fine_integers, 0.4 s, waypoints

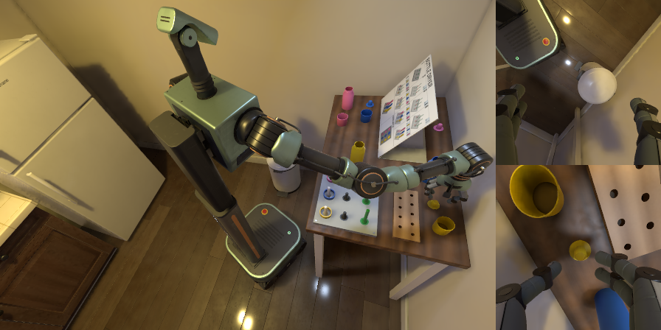R 471 -662 69, 0 0 -100, -16 99 0, 41, tips 0 -30 145, 12 28 146, -12 28 146. L 346 257 -2, 0 0 -100, 50 87 0, 126, tips 0 75 145, 12 -74 147, -12 -74 147. Base. Camera -219 -645 994, 28 57 -77, 72 -66 -23
47069,-66185,6947,-2459,31314,-5,4099,0,-2966,14532,1151,2844,14646,-1152,2842,14644,34614,25705,-220,-8089,-30333,57,12610,0,7512,14545,1151,-7396,14659,-1152,-7408,14653,0,0,0

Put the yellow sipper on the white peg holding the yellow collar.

47078,-66170,2266,-2458,31332,-47,3985,0,-2948,14552,1152,2799,14597,-1151,2796,14595,34625,25722,-241,-8090,-30334,73,12610,0,7516,14544,1151,-7395,14659,-1152,-7410,14652,8,-1,4
